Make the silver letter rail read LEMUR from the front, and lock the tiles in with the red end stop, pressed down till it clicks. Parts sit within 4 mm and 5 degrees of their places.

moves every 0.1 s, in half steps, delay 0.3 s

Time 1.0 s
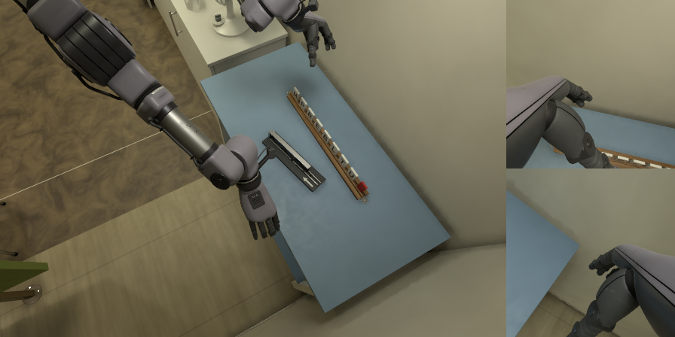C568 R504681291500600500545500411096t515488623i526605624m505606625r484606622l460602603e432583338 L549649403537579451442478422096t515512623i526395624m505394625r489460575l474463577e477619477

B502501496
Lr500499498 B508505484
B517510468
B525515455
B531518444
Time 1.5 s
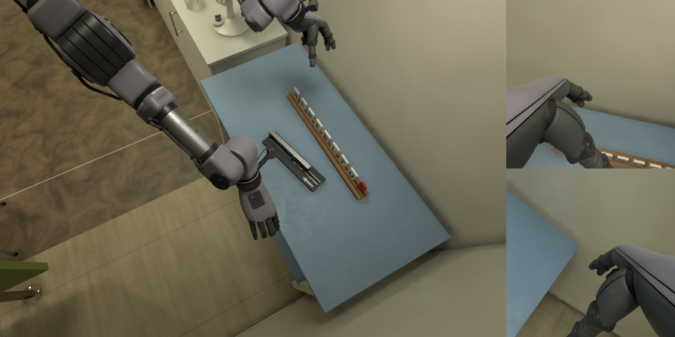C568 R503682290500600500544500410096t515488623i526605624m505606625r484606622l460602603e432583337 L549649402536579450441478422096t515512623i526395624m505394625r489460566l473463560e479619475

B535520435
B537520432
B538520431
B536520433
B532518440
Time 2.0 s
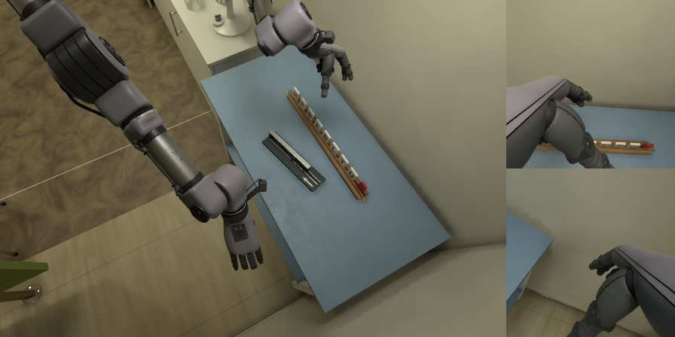C568 R490681264500600500525500403096t515488623i526605624m505606625r484606622l460602603e429583325 L557649365526579444427478435096t515512623i526395624m505394625r489460566l473463560e505619448

B526515452
B519511464
B511506479
hold
hold
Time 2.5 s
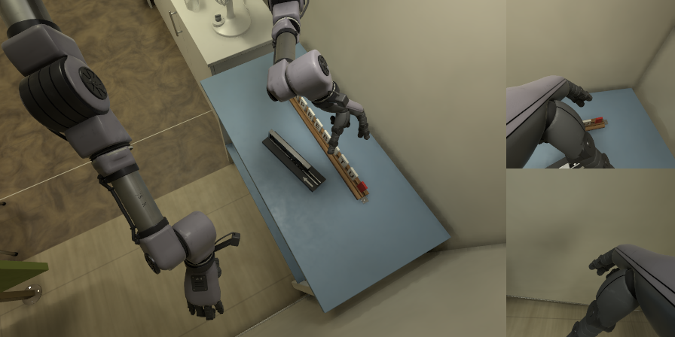C568 R468681239500600500502500400096t515488623i526605624m505606625r484606622l460602603e423583313 L557649321512579440414478454096t515512623i526395624m505394625r489460566l473463560e523619418

hold
hold
hold
L503512508504500499500t500499500i500501500m500501500
L508526514512500499500t500496501i500504501m500504500
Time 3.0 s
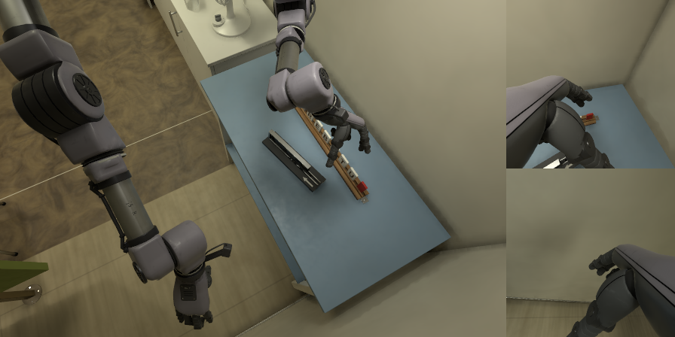C568 R467681238500600500501500400096t515488623i526605624m505606625r484606622l460602603e423583313 L556649319511579440413478455096t515512623i526395624m505394625r489460566l473463560e524619417

L514550529520502497500t500493501i499507501m500508500
L521570542528502497500t500490501i499509501m500510500
L524588554529502496500t500489501i499510500m500511500
L528596559528502494500t500489500i499510500m500511500
L529600563524502495500t500489500i499510500m500511500
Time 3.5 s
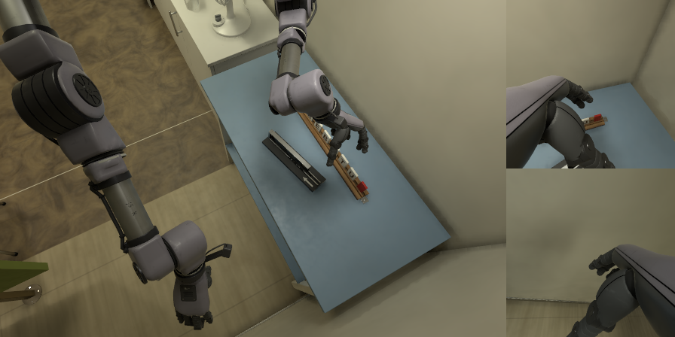C568 R467681238500600500501500400096t515488623i526605624m505606625r484606622l460602603e423583313 L559660326512587451413486454088t515505624i525402626m505401625r489460566l473463560e525618418

L530598562518502494500t500489500i499510500m500511500
L529598563515502494500t500489500i499511500m500511500
L529600563516502495500t500489500i499510500m500511500
L529600563515502497500t500490500i499511500m500511500
L526596560513502498500t500491500i499506500m500510500
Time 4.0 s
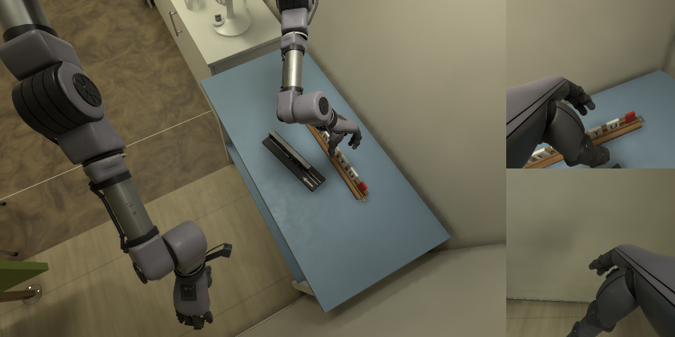C568 R467681238500600500501500400096t515488623i526605624m505606625r484606622l460602603e423583313 L567687343516594470411500454055t515488625i524418626m505418625r489460566l473463560e525616422

L519584550512502499500t500492500i499506500m500505500
L515572538509502499500t500497500i500504500m500504500
L507552517i500502500m500501500
L502538506501500502500t500494499i500505499m500504499r500500499l500500499
L500530500t500498500i500501500m500501500r500499500
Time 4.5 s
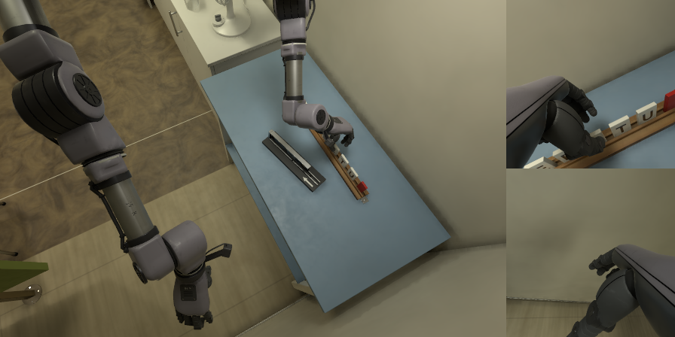C568 R467681238500600500501500400096t515488623i526605624m505606625r484606622l460602603e423583313 L574712358517597481410508457030t515476625i523430626m505431625r489460566l473463560e523619418

L500522500r500500501
L500512500i500499500m500499500r500500501
Lt500501500m500499500
L500500500l500500501
hold
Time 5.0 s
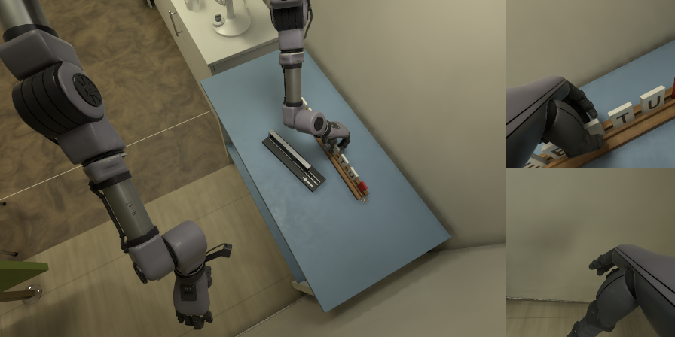C568 R467681238500600500501500400096t515488623i526605624m505606625r484606622l460602603e423583313 L574720359517597481410507457026t515473625i522432626m505433625r489460567l473463559e522621413

Lt500498500i500502500m500501500
Lt500495500i500505500m500505500
Lt500495500
Lt500495500i500505500m500505500
Lt500496500i500505500m500505500
Lt500496500i500505500m500505500
Lt500496500i500505500m500505500
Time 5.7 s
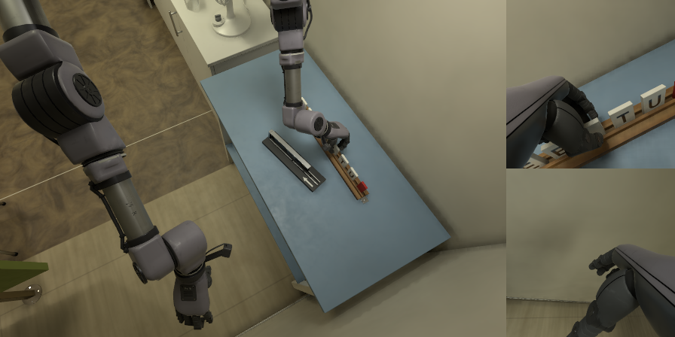C568 R467681238500600500501500400096t515488623i526605624m505606625r484606622l460602603e423583313 L574720359517597481410507457018t515470624i522437625m505437625r489460567l473463560e522621413

Lt500495500i500505500m500505500
Lt500495500i500505500m500505500
Lt500499500i499506500m500505500
Lt501488496i500506498m500505497r500500498l500500499
Lt503476490i499511495m500509494r500500497l500500497
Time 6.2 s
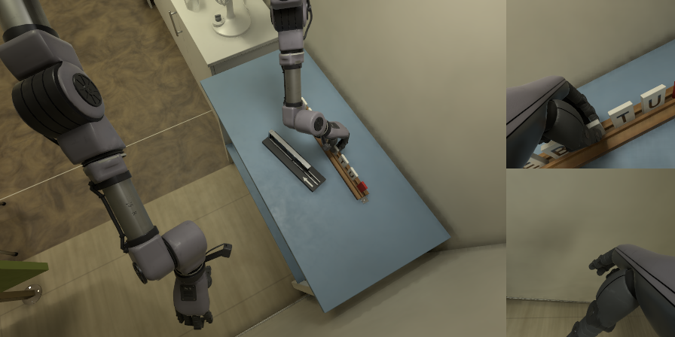C568 R467681238500600500501500400096t515488623i526605624m505606625r484606622l460602603e423583313 L574720359517597481410507457006t515464625i521443626m505443626r489460567l473463560e522621413

L500500500t504466483i499514492m500513491
L500490500t504468484i499515492r500500497
L499480498i499517492m500515492r500500497l500500498
L492474496t504470486m500516492l500500498
L479470485499496498500r500500497l500500498
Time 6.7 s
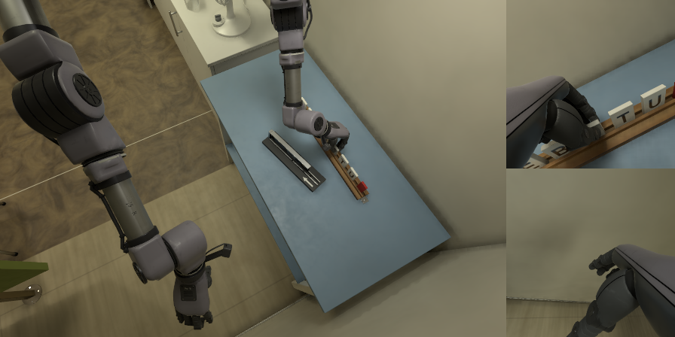C568 R467681238500600500501500400096t515488623i526605624m505606625r484606622l460602603e423583313 L574719359517597481410507457002t515461624i521444625m505444625r489460563l473463557e522621414

L461472459496488498500l500500498
L443476432493482498500
L440486408495478496500t505470485r500499497l500499498
L444494400500476497500
L451504405506478501500
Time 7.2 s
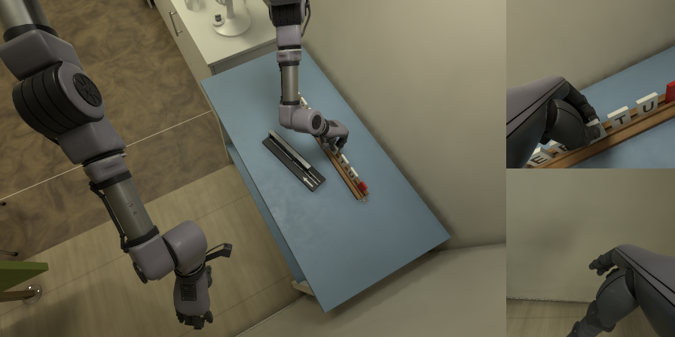C568 R467682238500600500501500400096t515488623i526605624m505606625r484606622l460602603e423583313 L568712353519596480413507451002t515461624i521444625m505445625r489460560l473463554e517623412

L457514425505482504500r500499499l500499498
L473520460504490505500
L486520491502496503500
L495514504
L498504501r500499499l500499499
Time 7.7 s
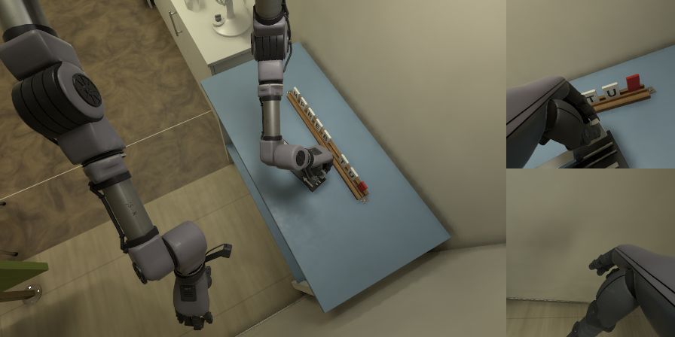C568 R467681238500600500501500400096t515488623i526605624m505606625r484606622l460602603e423583313 L554713329522597486424508436002t515461624i521444625m505445625r488458557l473461552e507629388

hold
hold
hold
hold
L502502499501500502500
L503506500502502503500
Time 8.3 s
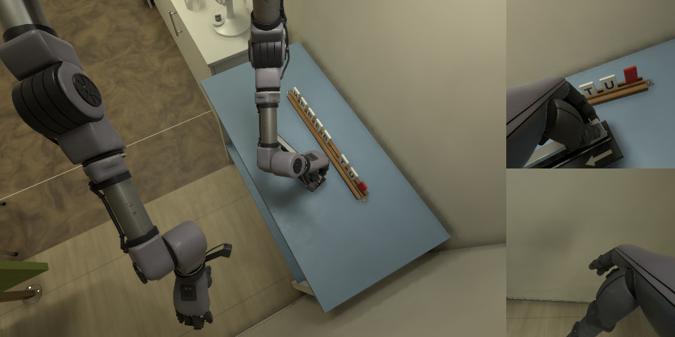C568 R467681238500600500501500400096t515488623i526605624m505606625r484606622l460602603e423583313 L553715330521597486424507435002t515461624i521444625m505445625r488457556l472460550e507629387

L501508502502502503500
L500510503
L498510501
L498510504
L495510506
L493506508
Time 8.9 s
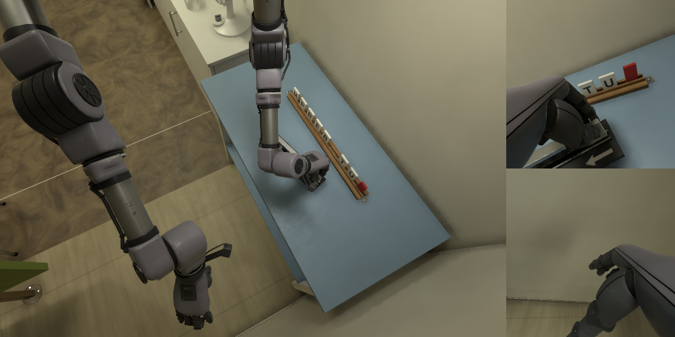C568 R467681238500600500501500400096t515488623i526605624m505606625r484606622l460602603e423583313 L554717330519597488424507436002t515461624i521444625m505445625r488457556l472460550e507629385

L493502508
L494500509
L494500509
L493500508
L493500508
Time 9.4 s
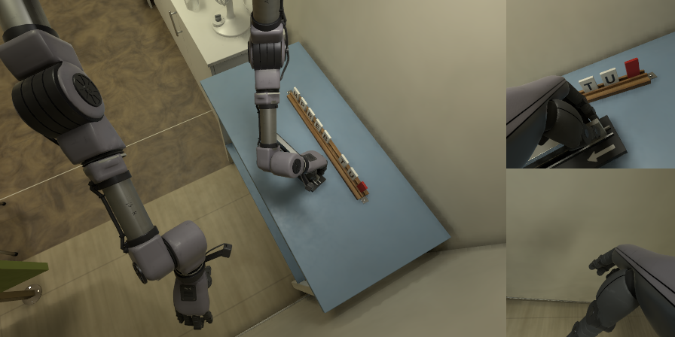C568 R467681238500600500501500400096t515488623i526605624m505606625r484606622l460602603e423583313 L552719332519597488424507436002t515461624i521444625m505445625r488457556l472460550e506629387

L491500509
L493500510
L494500509
hold
L498500501
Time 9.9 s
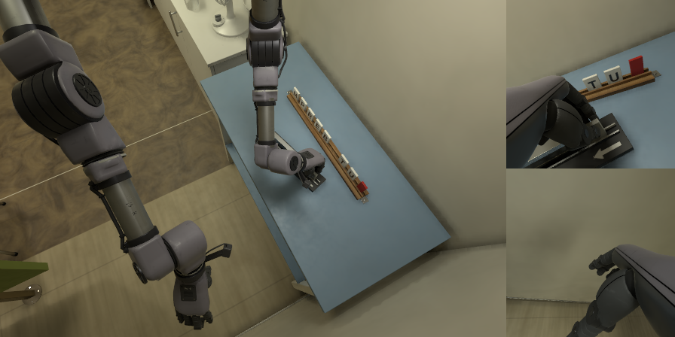C568 R467681238500600500501500400096t515488623i526605624m505606625r484606622l460602603e423583313 L550719334519597488424507436002t515461624i521444625m505445625r488457556l472460550e505629389

hold
hold
hold
L502498499t504473488i499517493m500515492
Lt502487496i499508498m500507497
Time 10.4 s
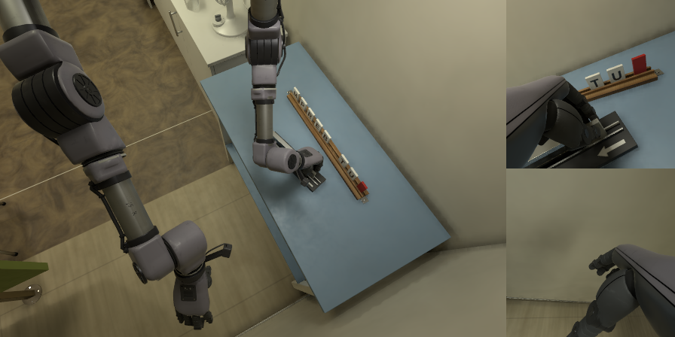C568 R467681238500600500501500400096t515488623i526605624m505606625r484606622l460602603e423583313 L550719335519597488424507436002t515461624i521444625m505445625r488457556l472460550e504629390

L502500499t500501500i500499500m500500501
Lm500499500
hold
Lt500500499i500499499m500499499
Lt500501499i500498499m500498499
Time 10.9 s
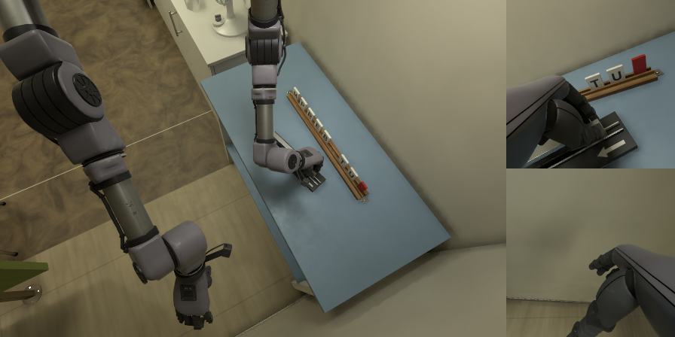C568 R467681238500600500501500400096t515488623i526605624m505606625r484606622l460602603e423583313 L550719335519597488424507436006t515464624i521443626m505444626r488457556l472460550e505629389

L500496497t500505500i501494500m500494500r500501502l500501501
L504486495t500510500i501491500m500491500r500501505l500501504
L506476495i501492500m500491500r500503507l501503505
L508464504499502498500t500506500r500502507l501502505
L507456520496504495500r500501505l500501505
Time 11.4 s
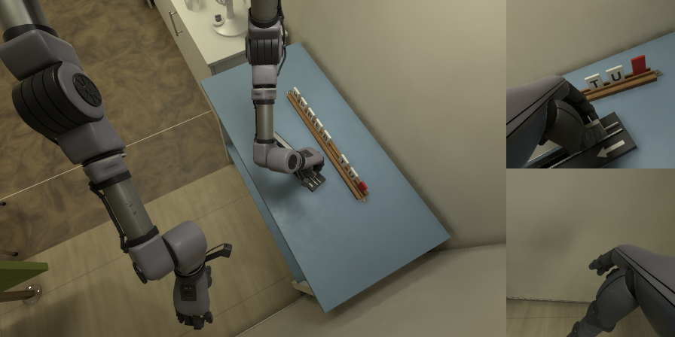C568 R467681238500600500501500400096t515488623i526605624m505606625r484606622l460602603e423583313 L550717334519597488424507436016t515468624i522437625m505438625r488458558l472461552e505629390

L514466559495508494500r500500503
L525480598494514492500r500500502l500499503
L531492624497516492500
L529498625498516494500l500500501
L528504620499516498500
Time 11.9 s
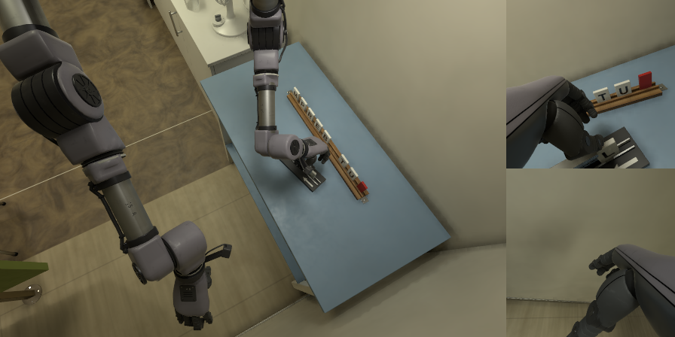C568 R467681238500600500501500400096t515488623i526605624m505606625r484606622l460602603e423583313 L554708346522596483420508441027t515474624i522432625m505432625r489460565l473463559e507625408

L529510622504516502500
L523520610506516505500
L513530582505512506500
L505536548
L502534516500502503500
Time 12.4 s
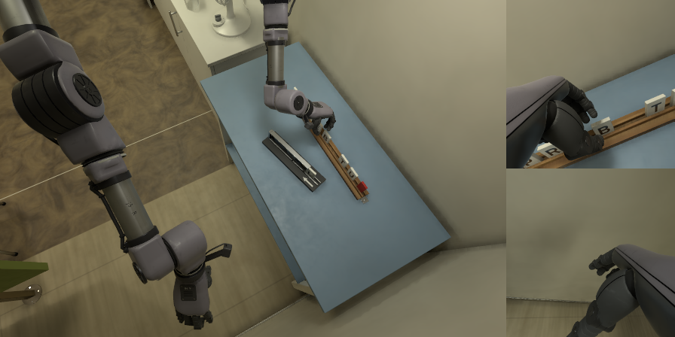C568 R467681238500600500501500400096t515488623i526605624m505606625r484606622l460602603e423583313 L561711381519596482411509455027t515474624i522432625m505432625r489460566l473462560e514612433

L500530500
L501524502
L498514501
hold
L500500500
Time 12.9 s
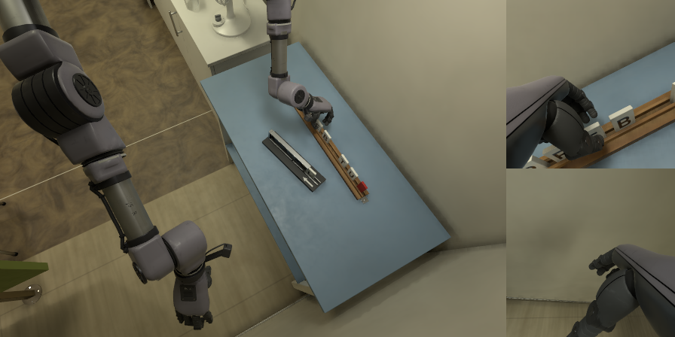C568 R467681238500600500501500400096t515488623i526605624m505606625r484606622l460602603e423583313 L562719385517597481410507456027t515474624i522432625m505432625r489460566l473462560e515613431

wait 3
Lt500498500i500501500m500503500
Lt500496500i500503500m500505500
hold
Lt500497500i500503500m500505500
Lt500497500i500503500m500505500
Lm500505500
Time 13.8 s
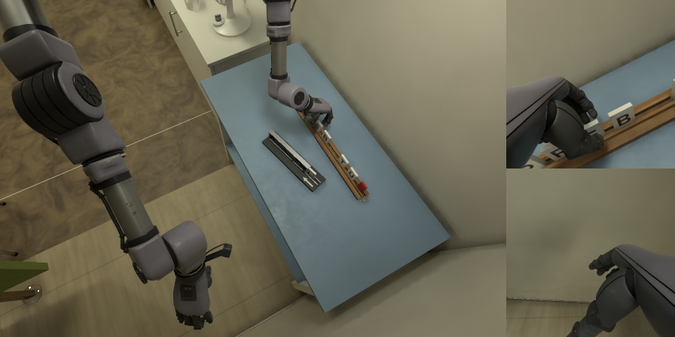C568 R467681238500600500501500400096t515488623i526605624m505606625r484606622l460602603e423583313 L562720385517597482410507456021t515471624i522435625m505436625r489460566l473462560e514613431

Lt500497500i500503500m500505500
Lt500497500i500503500m500505500
Lt500497500i500503500m500505500
Lt500497500i500503500m500505500
Lt500497501i500503501m500502500
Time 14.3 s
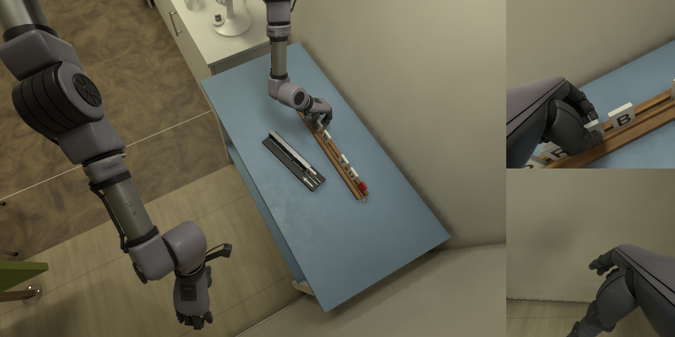C568 R467681238500600500501500400096t515488623i526605624m505606625r484606622l460602603e423583313 L562720385517597482410507456013t515468624i522438625m505443625r489460566l473462560e514613431

Lt500501500i500503500m500500499
L500496500i500504500
L500486500i499506500
L495476496
L486470491500498500500t500499500
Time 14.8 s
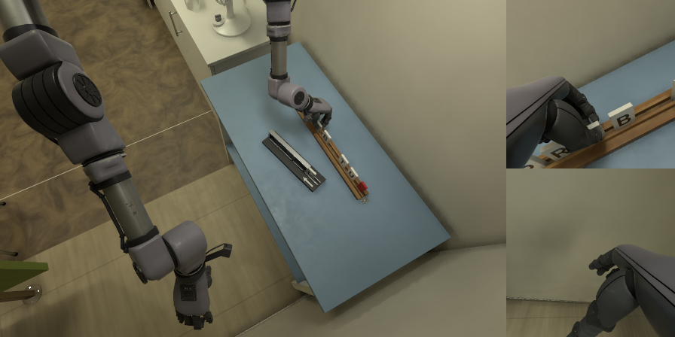C568 R467681238500600500501500400096t515488623i526605624m505606625r484606622l460602603e423583313 L562719385517597482410507456008t515467625i521443625m505445626r489460566l473462560e514613431

L479472468499494498500t501487496i500505497m500505498r500500499l500500499
L481480433495490496500t503475491i499510495m500510495r500500497l500500497
L489486399494488495500t504468485i499514492m500514492
L502492387495488494500t504470487i499515493r500500497
L511496383498488494500i499516492m500514492r500500497l500500498
